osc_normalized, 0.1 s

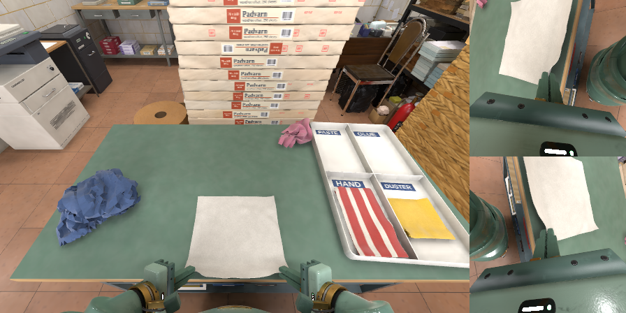R 230 -131 877, 51 50 -70, 81 0 59, 2. L 230 119 878, 51 -49 -70, -81 0 -59, 2. Base. Head 0 48. Camera 119 0 1455, 67 0 -74, 0 -100 0

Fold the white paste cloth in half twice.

[0.040, 0.001, 0.039, 0.001, 0.065, -0.001, 0.99, 0.038, -0.004, 0.046, 0.001, 0.070, 0.001, 1.00, 0.000, 0.000, 0.000, 0.000, 0.000]
